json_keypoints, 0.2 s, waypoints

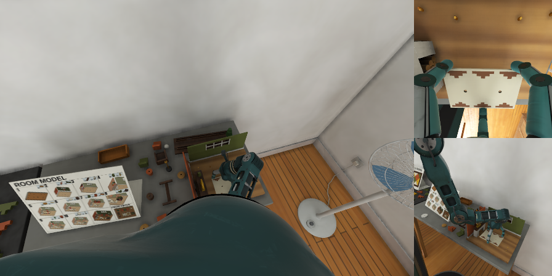R 425 -7 79, 1 1 -100, 2 -100 -1, 127, tips 0 -71 155, 58 33 154, -67 39 152. Base. Camera 98 17 922, 54 13 -83, 24 -97 0
{"arm": {"points": [424.1, -7.7, 199.0, 424.0, 66.7, 79.5, 426.6, -80.4, 78.5], "thumb": [0.0, -71.5, 154.6], "index": [57.9, 33.4, 153.7], "middle": [-66.9, 38.6, 152.4]}, "base": [0.0, 0.0, 0.000]}

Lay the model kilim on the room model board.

{"arm": {"points": [433.6, -3.2, 187.9, 434.0, 63.8, 68.5, 437.2, -68.3, 67.4], "thumb": [0.0, -67.4, 155.3], "index": [48.2, 27.3, 154.9], "middle": [-50.5, 29.5, 155.3]}}
